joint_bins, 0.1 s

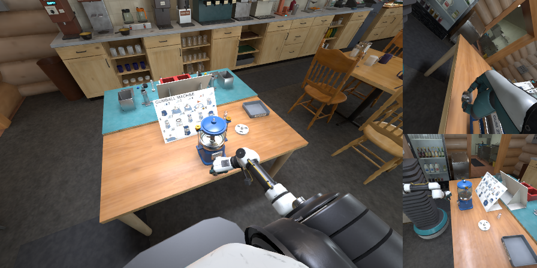R joints -4 29 89 77 -63 -88, 392 -273 78, 28 13 -95, 31 92 22, 14, tips 15 27 124, 15 66 125, 6 45 63, -10 43 56, -22 42 51. Torso joints 458. Base. Head -25 48. Camera 62 -38 839, 61 -28 -74, -42 -91 0

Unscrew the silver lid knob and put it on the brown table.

128 121 126 122 132 105 0 128 128 128 128 128 128 128 128 128 128 128 128 128 128 128 128 128 128 128 128 128
